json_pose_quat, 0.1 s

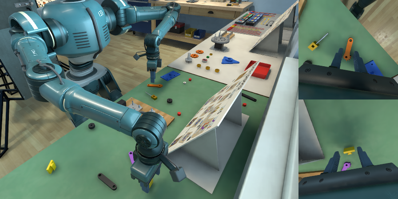R 638 -254 871, 0 0 -100, 11 -99 0, 50. L 301 200 871, 0 0 -100, -50 87 0, 30. Base. Camera 796 -446 1352, -50 61 -61, 79 62 -2
{"right": {"position": [0.638, -0.254, 0.871], "rotation": [0.001, 0.998, 0.056, 0.000], "gripper": 0.050}, "left": {"position": [0.301, 0.200, 0.871], "rotation": [0.001, -0.258, 0.966, -0.001], "gripper": 0.030}, "base": [0.000, 0.000, 0.000]}

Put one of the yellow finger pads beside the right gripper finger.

{"right": {"position": [0.638, -0.256, 0.861]}, "left": {"rotation": [0.000, -0.259, 0.966, -0.001]}}
